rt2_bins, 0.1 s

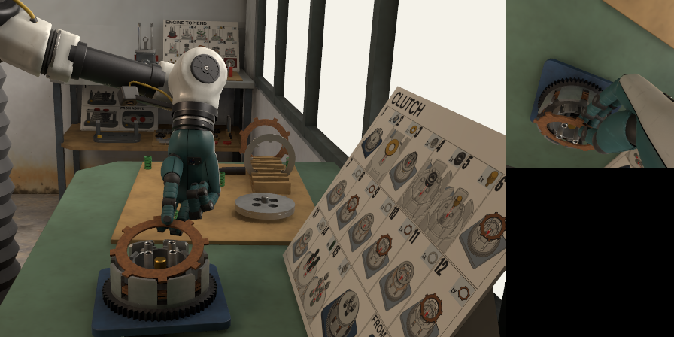R 176 -746 892, -61 -70 -38, 27 26 -93, 0, tips 14 39 124, 23 52 126, 6 52 126, -10 43 56, -22 42 51. Base. Camera -173 -1388 1175, 58 77 -28, 81 -59 4

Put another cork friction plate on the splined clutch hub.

0 128 128 128 128 128 128 255 127 126 128 128 130 128 128 130 128 128 128 128 128 128 128 128 128 128
